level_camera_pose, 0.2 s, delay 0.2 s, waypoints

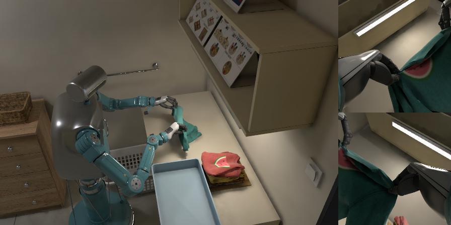R 51 1180 1403, 71 55 45, 47 -84 29, 0, tips 13 38 126, 18 49 125, 5 49 126. L 1 1180 1636, 83 55 -12, -54 84 7, 1, tips 12 -40 123, 21 -55 125, 5 -57 125. Base. Camera 1378, -2 60 80, 100 3 0
R513795601571555545547416529000t500500500i500500500m500500500 L500795659583555488446584507001t500500500i500500500m500500500 B500500500

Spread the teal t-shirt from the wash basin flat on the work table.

R504804599569557544549418530000t504523491i502488495m500494497 L491804657584553488448585507000t504486495i500509497m500504498
